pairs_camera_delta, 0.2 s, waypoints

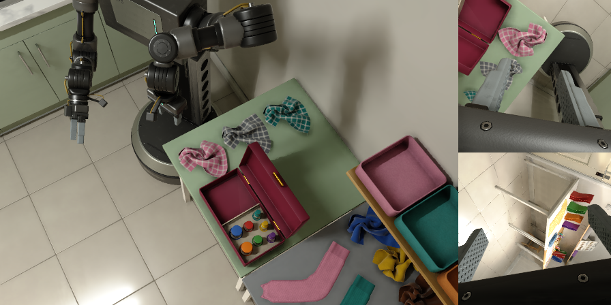R -539 -50 1587, -8 99 11, 50 13 -85, 110. L -179 -112 1356, -4 40 91, -79 -57 22, 51. Base. Camera 1753, 3 -40 -91

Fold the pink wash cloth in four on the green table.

R: position x=-17 y=-18 z=+61 rotation rx=+11.2 ry=+11.1 rz=+4.3 | L: position x=+0 y=+0 z=+0 | base forward=+0 left=+0 turn_left=+0.0
